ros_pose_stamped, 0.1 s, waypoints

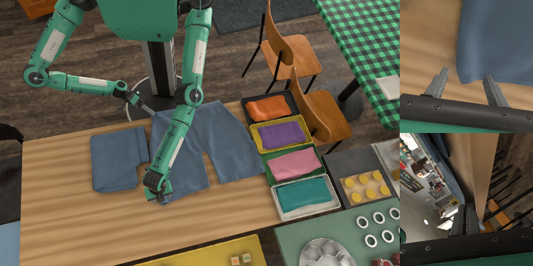R 379 30 24, 45 84 -30, -39 -12 -91, 3. L 821 127 35, 16 6 -99, -37 93 0, 62. Base. Camera 1048 271 1293, -41 1 -91, -5 100 3
right_pose: {position: {x: 0.3785, y: 0.0302, z: 0.0240}, orientation: {x: -0.744, y: 0.309, z: -0.061, w: 0.589}}
right_gripper: {position: 0.0030}
left_pose: {position: {x: 0.8212, y: 0.1274, z: 0.0350}, orientation: {x: -0.187, y: 0.979, z: 0.016, w: 0.083}}
left_gripper: {position: 0.0623}
base: {forward: 0.0000, left: 0.0000, turn_left: 0.000}

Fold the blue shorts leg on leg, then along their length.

right_pose: {position: {x: 0.3790, y: 0.0299, z: 0.0240}, orientation: {x: -0.743, y: 0.309, z: -0.065, w: 0.590}}
right_gripper: {position: 0.0009}
left_pose: {position: {x: 0.8225, y: 0.1259, z: 0.0160}, orientation: {x: -0.184, y: 0.979, z: 0.017, w: 0.085}}
base: {forward: 0.0001, left: -0.0001, turn_left: 0.000}
